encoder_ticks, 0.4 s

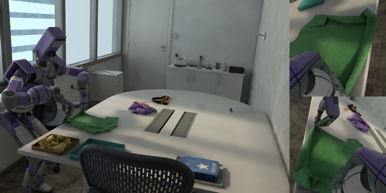R joints 85 65 -64 137 69 -58 7, 383 -110 88, 0 0 -100, 47 88 0, 0, tips 14 47 123, 21 52 126, 4 50 125, -13 51 121. L joints 87 70 -74 140 58 -65 26, 355 164 47, -15 15 -98, -69 70 21, 0, tips 17 -41 126, 19 -53 126, 5 -49 127, -12 -47 122. Torso joints 329. Base. Camera 1460 -1847 782, -27 93 -26, 95 29 6
3015,2790,1318,3609,2831,1391,2127,0,14,47,123,21,52,126,4,50,125,-13,51,121,3035,2844,1210,3645,2707,1304,2345,0,17,-41,126,19,-53,126,5,-49,127,-12,-47,122,329,0,0,2048

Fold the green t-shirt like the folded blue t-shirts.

3014,2775,1313,3603,2831,1388,2114,0,16,45,122,21,52,125,4,55,124,-13,58,122,3035,2844,1210,3645,2707,1304,2344,0,18,-70,114,19,-35,119,5,-40,122,-12,-47,122,329,0,0,2048
